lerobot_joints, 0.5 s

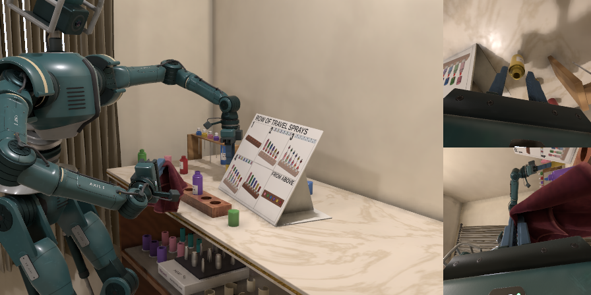R joints 51 51 -88 95 11 58 -44, 393 -65 172, -4 96 26, 1 26 -97, 5. L joints 101 65 -121 90 95 -67 25, 464 415 84, 2 -1 -100, -5 100 -1, 38. Torso joints 409. Base. Camera 948 -1338 497, -28 94 -20, 96 28 0
{"right_j1.pos": 51.2, "right_j2.pos": 51.2, "right_j3.pos": -87.8, "right_j4.pos": 95.0, "right_j5.pos": 10.9, "right_j6.pos": 57.7, "right_j7.pos": -44.3, "right_grip.pos": 4, "left_j1.pos": 100.8, "left_j2.pos": 65.4, "left_j3.pos": -121.5, "left_j4.pos": 89.6, "left_j5.pos": 95.3, "left_j6.pos": -67.3, "left_j7.pos": 24.6, "left_grip.pos": 34, "t1.pos": 409.0, "forward.pos": 0.0, "left.pos": 0.0, "turn_left.pos": 0.0}

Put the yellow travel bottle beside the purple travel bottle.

{"right_j1.pos": 51.2, "right_j2.pos": 51.1, "right_j3.pos": -87.7, "right_j4.pos": 94.9, "right_j5.pos": 11.0, "right_j6.pos": 57.7, "right_j7.pos": -44.4, "right_grip.pos": 0, "left_j1.pos": 100.8, "left_j2.pos": 65.4, "left_j3.pos": -121.5, "left_j4.pos": 89.5, "left_j5.pos": 95.3, "left_j6.pos": -67.3, "left_j7.pos": 24.5, "left_grip.pos": 0, "t1.pos": 408.9, "forward.pos": 0.0, "left.pos": 0.0, "turn_left.pos": 0.0}
